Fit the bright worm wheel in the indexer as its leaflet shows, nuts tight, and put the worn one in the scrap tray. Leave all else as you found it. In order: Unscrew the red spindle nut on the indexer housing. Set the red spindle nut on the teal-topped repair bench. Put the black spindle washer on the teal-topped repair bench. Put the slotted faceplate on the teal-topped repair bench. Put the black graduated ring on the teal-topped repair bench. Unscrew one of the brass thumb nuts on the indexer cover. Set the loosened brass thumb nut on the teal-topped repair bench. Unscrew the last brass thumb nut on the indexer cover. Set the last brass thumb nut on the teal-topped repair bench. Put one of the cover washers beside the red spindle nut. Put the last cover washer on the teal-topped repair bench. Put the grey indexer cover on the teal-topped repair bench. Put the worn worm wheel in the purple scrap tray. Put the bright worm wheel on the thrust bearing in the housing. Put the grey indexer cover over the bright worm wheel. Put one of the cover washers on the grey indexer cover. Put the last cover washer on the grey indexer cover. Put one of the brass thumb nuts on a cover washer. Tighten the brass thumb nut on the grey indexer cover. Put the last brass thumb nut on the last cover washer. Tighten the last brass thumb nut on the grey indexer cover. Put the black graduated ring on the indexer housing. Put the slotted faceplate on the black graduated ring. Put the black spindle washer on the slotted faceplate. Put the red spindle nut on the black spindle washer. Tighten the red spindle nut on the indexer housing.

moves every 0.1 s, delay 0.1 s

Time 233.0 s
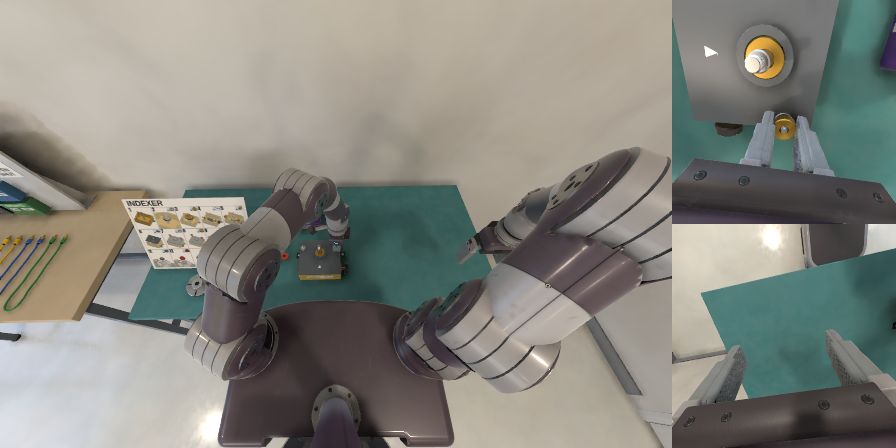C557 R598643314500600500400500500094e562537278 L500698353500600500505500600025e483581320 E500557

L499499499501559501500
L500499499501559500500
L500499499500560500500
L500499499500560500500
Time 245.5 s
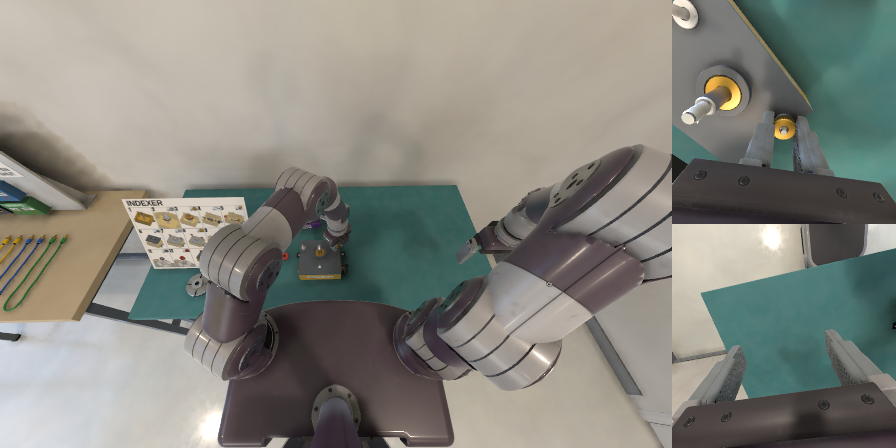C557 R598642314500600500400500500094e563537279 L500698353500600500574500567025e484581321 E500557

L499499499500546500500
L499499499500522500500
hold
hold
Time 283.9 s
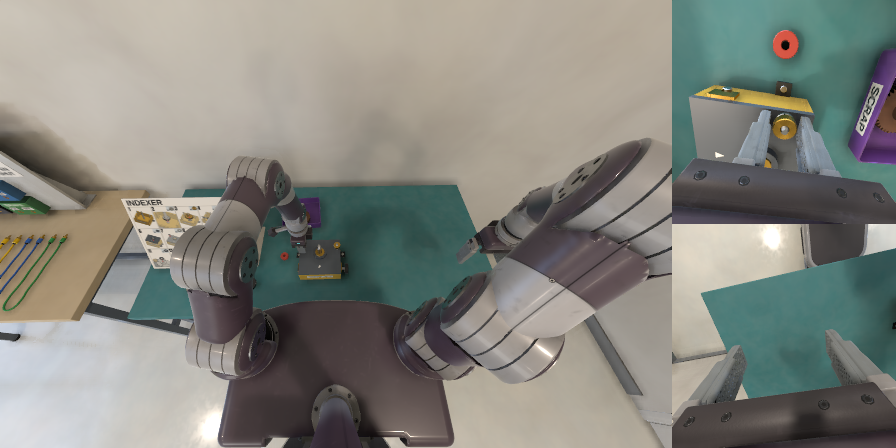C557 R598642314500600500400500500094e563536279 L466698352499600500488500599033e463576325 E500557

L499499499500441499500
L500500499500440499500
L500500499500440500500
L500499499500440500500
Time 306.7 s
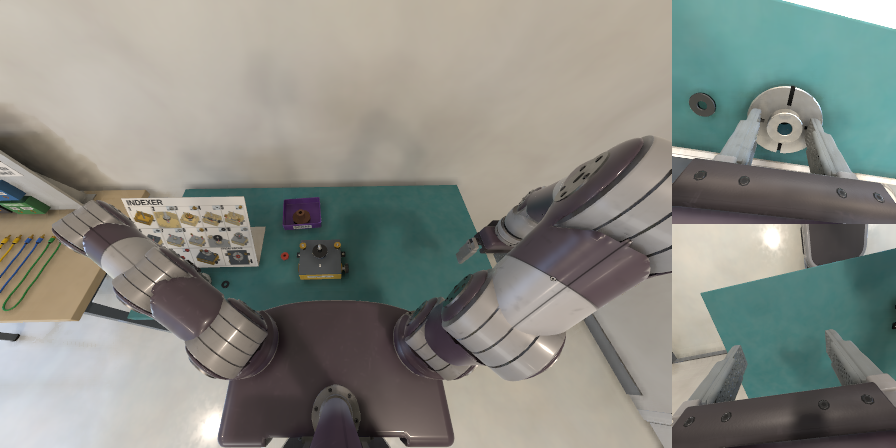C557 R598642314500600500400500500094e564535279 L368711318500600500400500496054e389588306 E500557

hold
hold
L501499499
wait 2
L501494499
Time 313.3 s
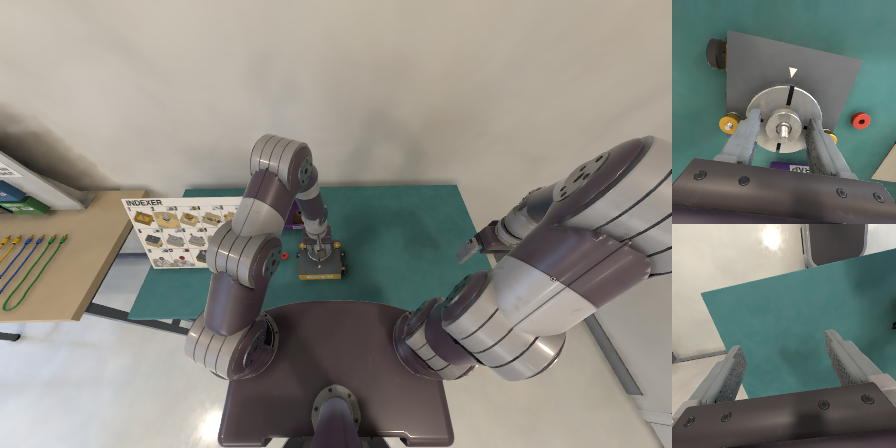C557 R598642314500600500400500500094e563535279 L483690346499600500400499496054e477567326 E500557

L499496499
L499492499
L499489499
L499485498
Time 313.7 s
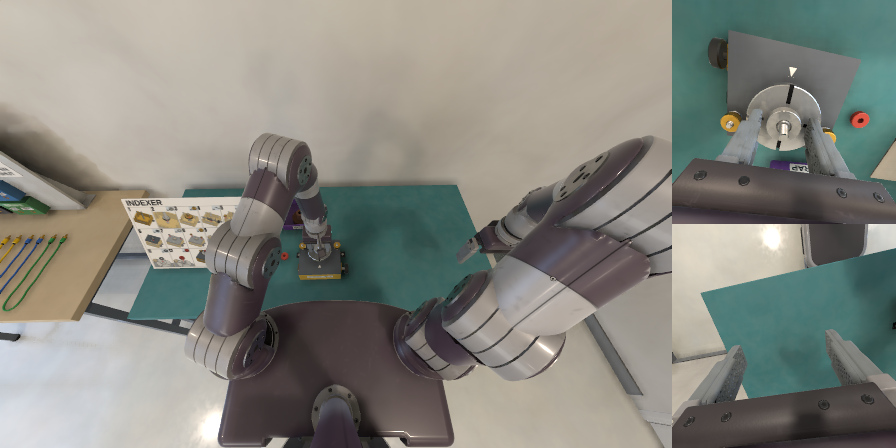C557 R598642314500600500400500500094e563535279 L483689346500600500400499496052e476565325 E500557

L500481499
L493481497
L481484494
L468489491500500500492
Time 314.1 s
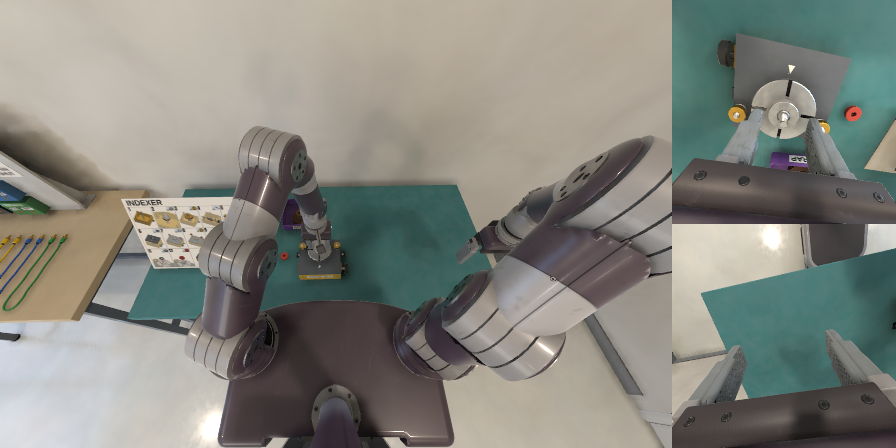C557 R598642314500600500400500500094e563535279 L482682346500600500400500496052e474560322 E500557

L457496488
L451501485
L450503485
L449505485
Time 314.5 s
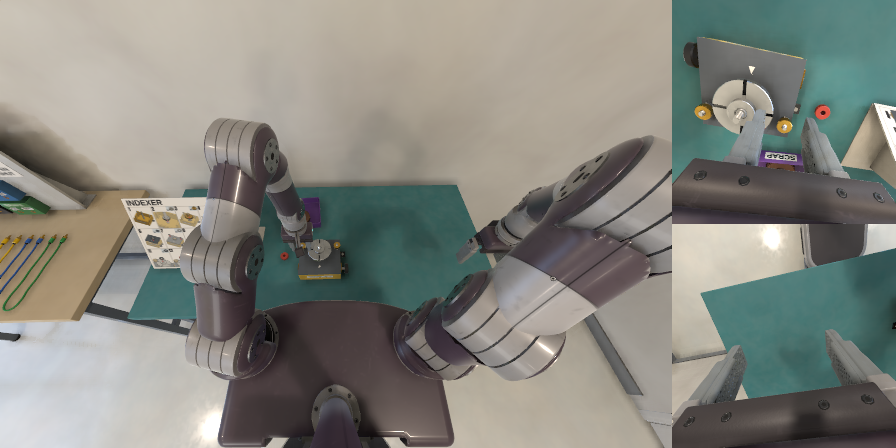C557 R598642314500600500400500500094e563535279 L466680341500600500400500496044e463555321 E500557

L449506485
L449508484
L450509484
L449510485
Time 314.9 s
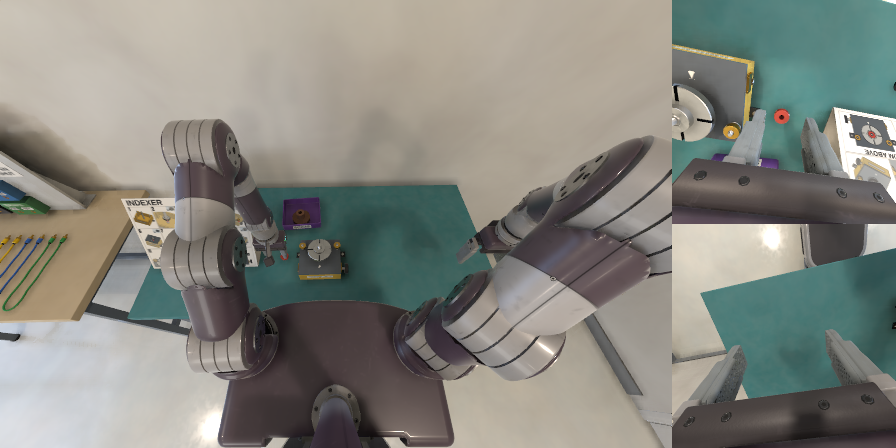C557 R598642314500600500400500500094e563535279 L445682335500600500400500496044e447556322 E500557

L450511486
L450511487
L450512488
L451513489
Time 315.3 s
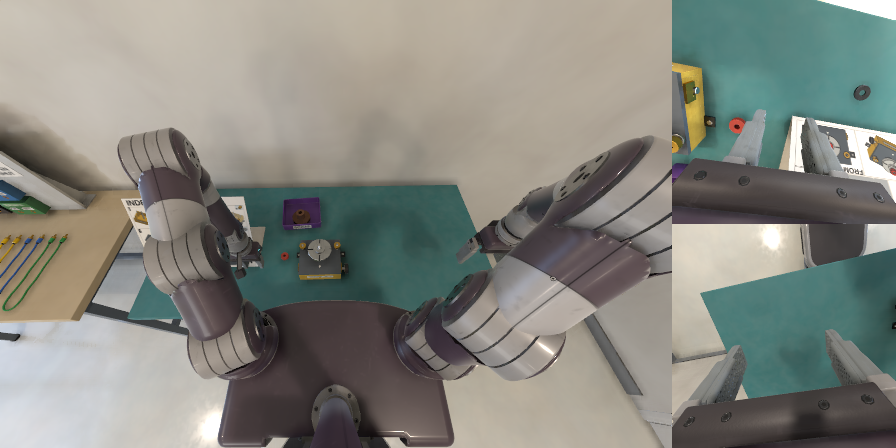C557 R598642314500600500400500500094e564535279 L425688327500600500400500496044e428561321 E500557

L451515489
L453518489
L456521490
L462522493
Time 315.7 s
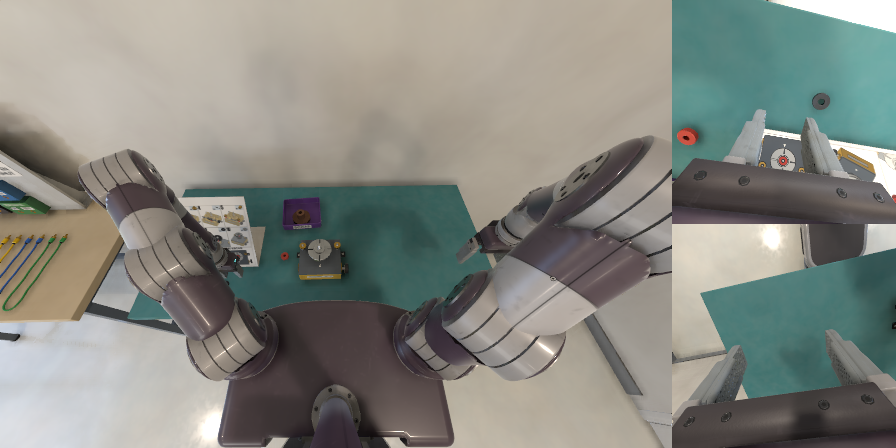C557 R598642314500600500400500500094e564535279 L405696321501600500400501496044e410569316 E500557

L471523495
L481520498
L489516500500500501500
L494511501
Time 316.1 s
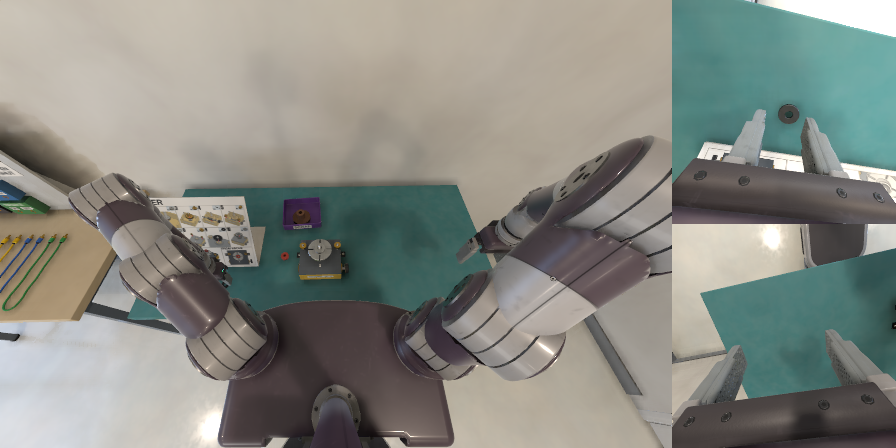C557 R598642314500600500400500500094e564535279 L394706318501600500400501496044e400580314 E500557

L498508501
L499504500
L500501500
L500499500
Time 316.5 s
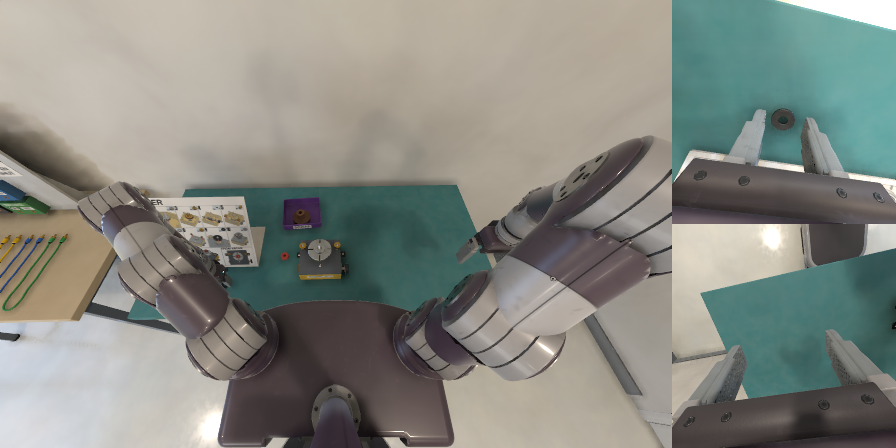C557 R598642314500600500400500500094e564535279 L392711318500600500400500496044e399584313 E500557

hold
hold
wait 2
L501499500
hold
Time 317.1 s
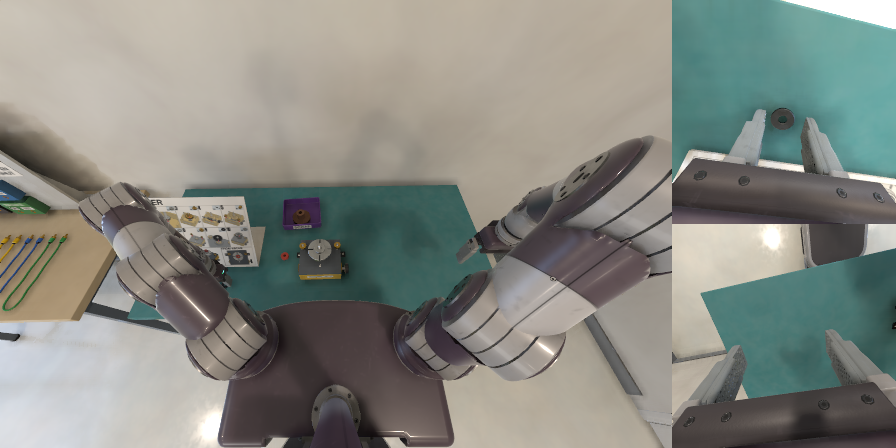C557 R598642314500600500400500500094e564535279 L392711319500600500400500496044e399584313 E500557

hold
hold
L501504499
L501509499
L501509499
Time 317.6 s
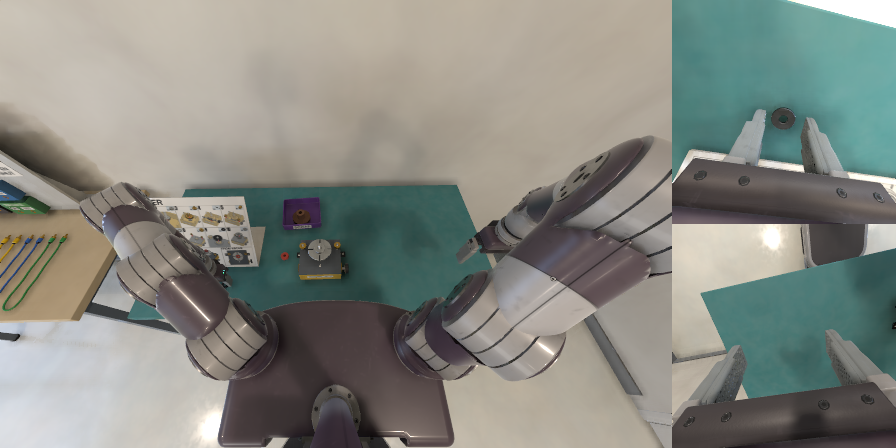C557 R598642314500600500400500500094e564535279 L392711319500600500400500496044e399585314 E500557

L501505500
hold
hold
L500499499
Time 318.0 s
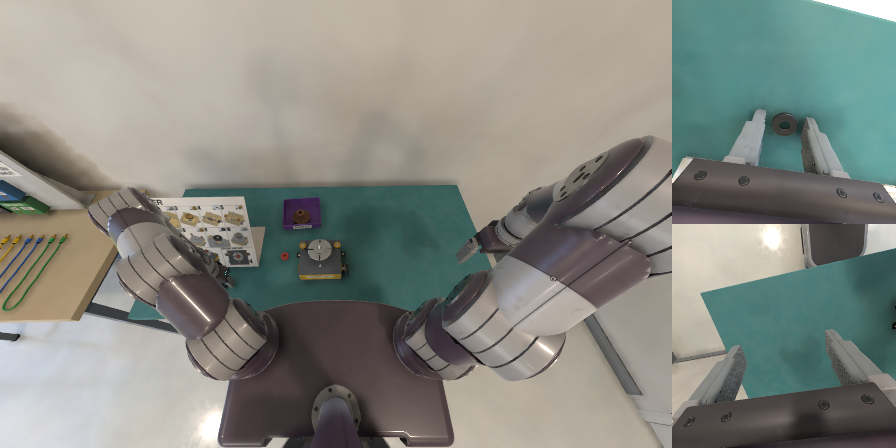C557 R598642314500600500400500500094e564535279 L393714319500600500400500496044e400588314 E500557

L500500499500500500480
hold
hold
hold
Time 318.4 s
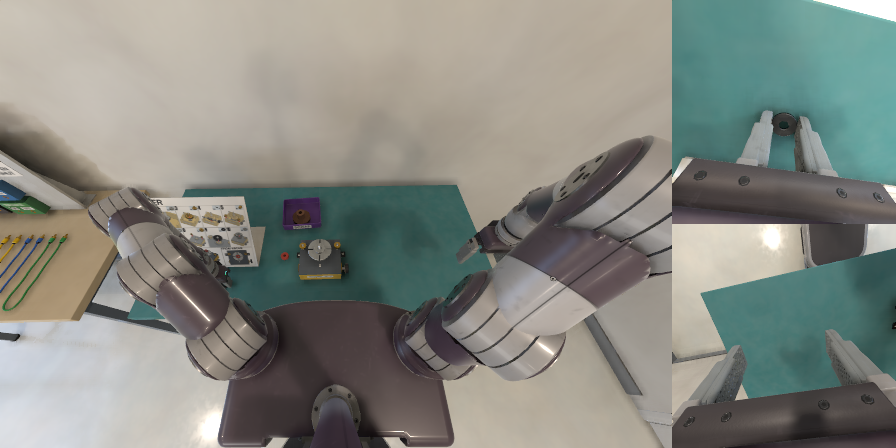C557 R598642314500600500400500500094e564535279 L393714319500600500400500496029e399588314 E500557

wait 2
L500494499
L501488499
L504482500
L508477501
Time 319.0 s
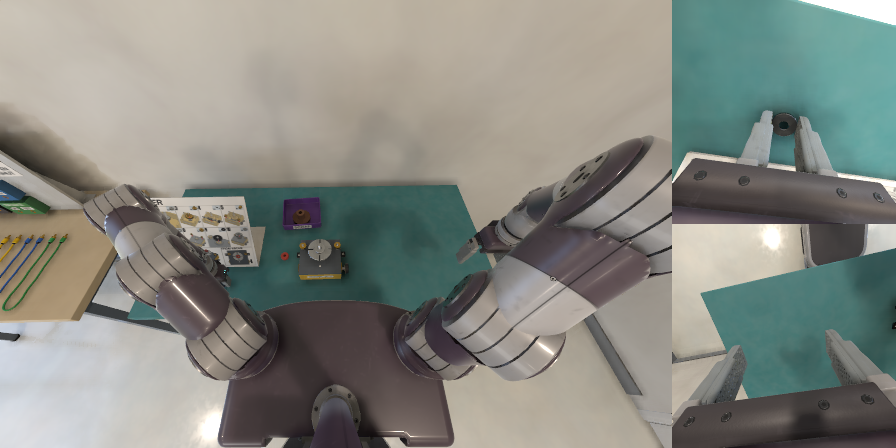C557 R598642314500600500400500500094e564535279 L393711319500600500400500496029e400585313 E500557

L517472504
L528470506
L538470509
L545473510
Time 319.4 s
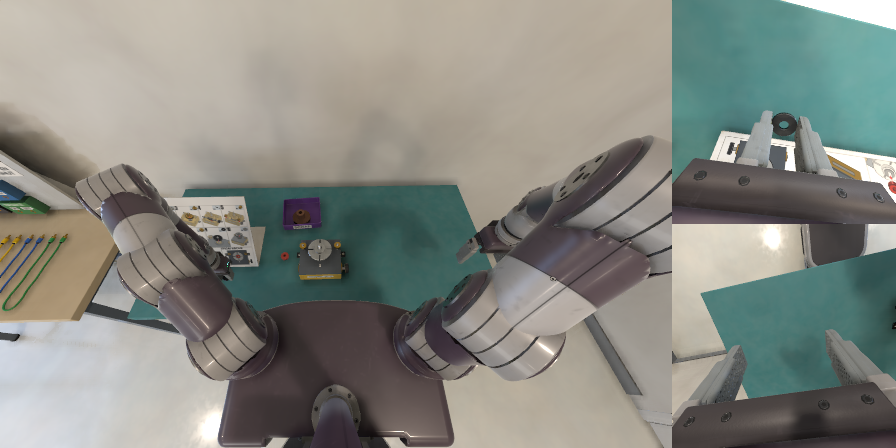C557 R598642314501600500400501500094e564535279 L401699322500600500400500496029e407574315 E500557

L549477511
L552480510
L553483510
L553485510
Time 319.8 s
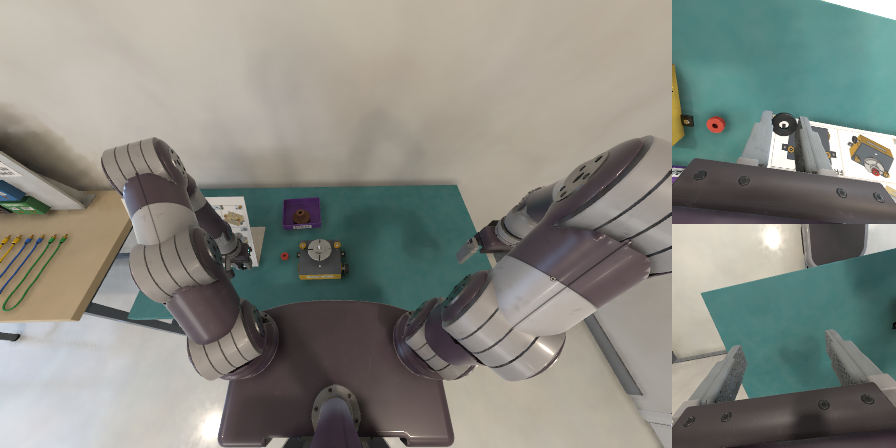C557 R598642314501600500400501500094e564535279 L421688328499600500400499496029e424563318 E500557

L553487511
L554489511
L554490511
L554489513
